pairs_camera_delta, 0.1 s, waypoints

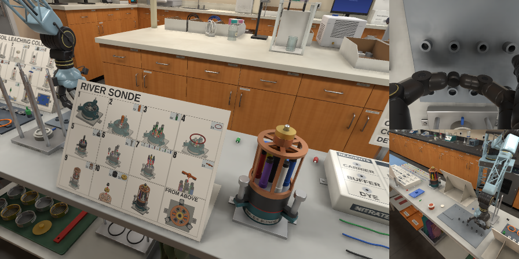R -490 -83 932, -6 85 52, 92 25 -31, 15, tips 0 -21 157, 30 98 175, 0 17 160, -30 95 176. Base. Camera 480, 6 -86 -51

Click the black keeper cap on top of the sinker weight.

position x=+3 y=-13 z=-8 grip=-14 thumb thumb_x=+0 thumb_y=+4 thumb_z=-2 index index_x=+0 index_y=+0 index_z=+0 middle middle_x=+0 middle_y=-8 middle_z=-4 ring ring_x=+0 ring_y=+0 ring_z=+0 | base forward=+0 left=+0 turn_left=+0.0
